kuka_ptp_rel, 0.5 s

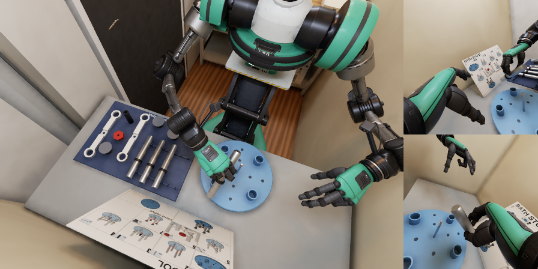R joints 49 22 -39 96 72 -68 -19, 506 35 181, -3 32 -95, 41 87 28, 19, tips 15 31 124, 23 65 125, 6 64 125, -10 42 56, -22 42 51. L joints 3 41 22 120 83 -65 -7, 470 268 245, 26 -52 -81, -85 29 -45, 96, tips 15 12 123, 24 -105 124, 6 -106 125, -10 -40 66, -22 -39 60. Torso joints 278. Base. Camera 715 36 804, -42 -17 -89, -43 90 2

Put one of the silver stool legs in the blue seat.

R: PTP_REL {A1 1.79, A2 -8.57, A3 0.06, A4 -5.39, A5 -2.70, A6 1.52, A7 19.57}
R: GRIP(3.9)
